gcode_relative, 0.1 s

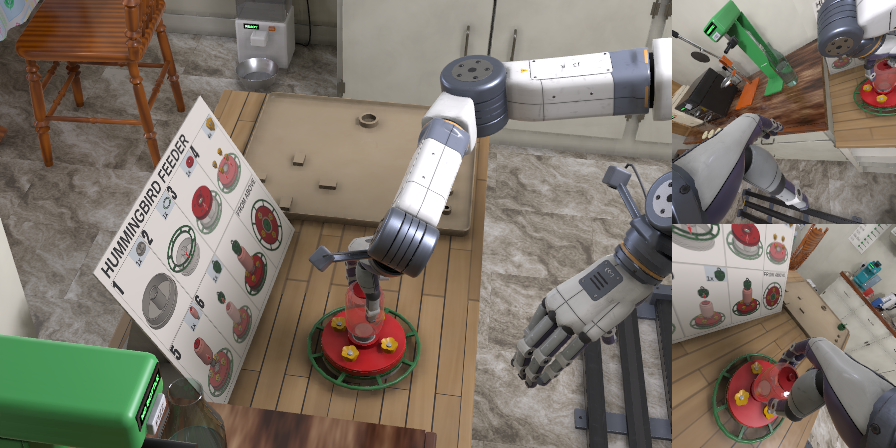R 587 -250 119, 3 1 -100, -13 -99 -2, 50, tips 14 13 124, 24 78 125, 6 78 124, -10 43 56, -22 41 51. L 456 48 273, 0 0 -100, -100 0 0, 96, tips 15 12 123, 21 -106 124, 4 -106 125, -13 -107 122, -28 -104 102. Base. Camera 958 630 1099, -26 -70 -66, -94 35 0

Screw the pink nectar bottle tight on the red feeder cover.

T1 G91 G1 X0.5 Y0.2 Z-0.1 A-0.1 B0.0 C-2.8 S35.1
